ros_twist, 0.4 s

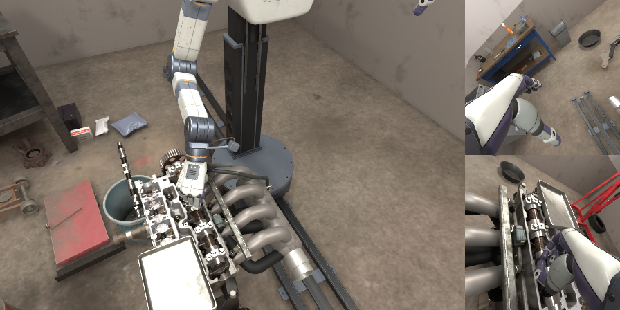R 435 -439 736, 0 0 -100, 79 -62 0, 0, tips 20 37 106, 19 54 105, 7 44 68, -10 41 62, -21 40 55. L 626 -10 1258, 0 0 -100, -100 0 0, 96, tips 15 12 123, 21 -106 124, 4 -106 125, -13 -107 122, -28 -104 102. Base. Camera 921 -562 1474, -61 29 -74, 44 90 -1

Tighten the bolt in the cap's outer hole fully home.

right_twist: {linear: {x: 0.005, y: 0.004, z: -0.001}, angular: {x: -0.01, y: 0.00, z: 1.76}}
right_gripper: {position: 0.006}
right_thumb: {thumb_x: -0.003, thumb_y: -0.005, thumb_z: 0.002}
right_index: {index_x: -0.003, index_y: 0.009, index_z: 0.002}
right_middle: {middle_x: 0.000, middle_y: -0.001, middle_z: 0.004}
right_ring: {ring_x: 0.000, ring_y: 0.000, ring_z: 0.003}
right_little: {little_x: -0.001, little_y: -0.003, little_z: 0.005}
left_twist: {linear: {x: 0.000, y: 0.000, z: 0.000}, angular: {x: 0.00, y: 0.00, z: 0.00}}
left_gripper: {position: 0.096}
left_thumb: {thumb_x: 0.000, thumb_y: 0.000, thumb_z: 0.000}
left_index: {index_x: 0.000, index_y: 0.000, index_z: 0.000}
left_middle: {middle_x: 0.000, middle_y: 0.000, middle_z: 0.000}
left_ring: {ring_x: 0.000, ring_y: 0.000, ring_z: 0.000}
left_little: {little_x: 0.000, little_y: 0.000, little_z: 0.000}
cmd_vel: {linear: {x: 0.000, y: 0.000}, angular: {z: 0.000}}
